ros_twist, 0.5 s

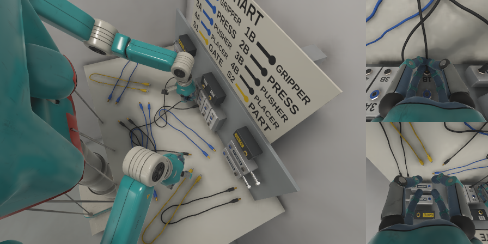R 328 -221 178, 43 -1 -90, 63 72 30, 30, tips 0 -22 123, 22 0 123, 0 21 123, -22 0 123. L 503 85 81, 18 0 -98, -70 71 -13, 6, tips 0 7 122, 9 0 123, 0 -13 125, -12 0 125. Base. Camera 237 -331 764, 26 40 -88, 91 -40 9

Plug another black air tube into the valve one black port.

right_twist: {linear: {x: 0.000, y: 0.000, z: 0.000}, angular: {x: 0.00, y: 0.00, z: 0.00}}
right_gripper: {position: 0.030}
right_thumb: {thumb_x: 0.000, thumb_y: 0.000, thumb_z: 0.000}
right_index: {index_x: 0.000, index_y: 0.000, index_z: 0.000}
right_middle: {middle_x: 0.000, middle_y: 0.000, middle_z: 0.000}
right_ring: {ring_x: 0.000, ring_y: 0.000, ring_z: 0.000}
left_twist: {linear: {x: 0.014, y: 0.001, z: 0.002}, angular: {x: 0.00, y: 0.00, z: 0.00}}
left_gripper: {position: 0.000}
left_thumb: {thumb_x: 0.000, thumb_y: 0.000, thumb_z: 0.000}
left_index: {index_x: 0.000, index_y: 0.000, index_z: 0.000}
left_middle: {middle_x: 0.000, middle_y: 0.000, middle_z: 0.000}
left_ring: {ring_x: 0.000, ring_y: 0.000, ring_z: 0.000}
cmd_vel: {linear: {x: 0.000, y: 0.000}, angular: {z: 0.000}}
